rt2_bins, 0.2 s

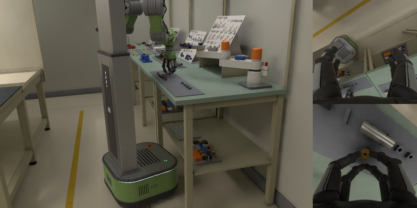R 315 79 812, 0 0 -100, -27 96 0, 18, tips 19 -16 146, 18 18 146, -18 4 146, -18 -6 146. L 22 539 992, 0 0 -100, 68 73 0, 126, tips 18 74 147, 18 -74 147, -18 -74 147, -18 74 147. Base. Camera -643 -1604 1196, 42 85 -30, 89 -46 -4

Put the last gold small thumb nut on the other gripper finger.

0 128 128 145 128 128 128 249 128 128 128 128 128 128 128 128 128 128 128 128 128 128 128 128 128 128 0 128 128 128 128 128 128 128 128 128 128 128 128 128 128 128
